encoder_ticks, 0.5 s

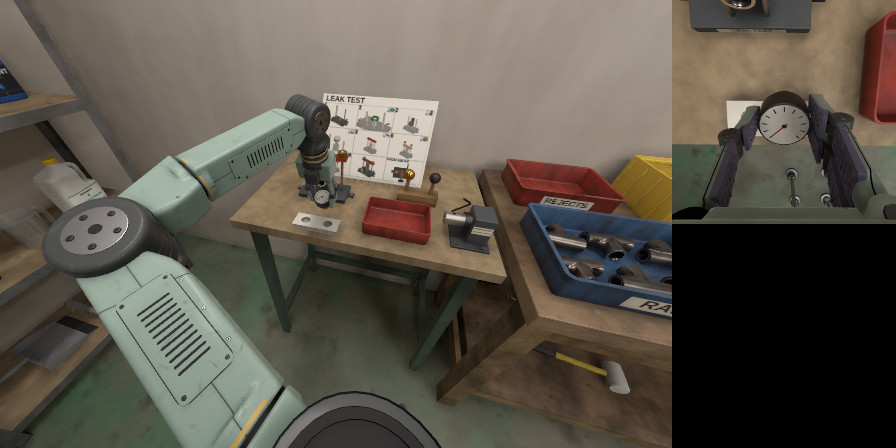R joints -70 107 80 95 79 83 -24, 773 164 101, 28 -2 -96, -7 -100 0, 48. Torso joints 608. Base. Head 11 41. Camera 239 17 485, 74 15 -66, 20 -98 0
1257,3263,2957,3134,2944,2998,1771,48,608,0,0,2048,2178,2518

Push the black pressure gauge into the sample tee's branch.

1159,3216,2932,3259,3057,2846,1728,39,608,0,0,2048,2178,2518
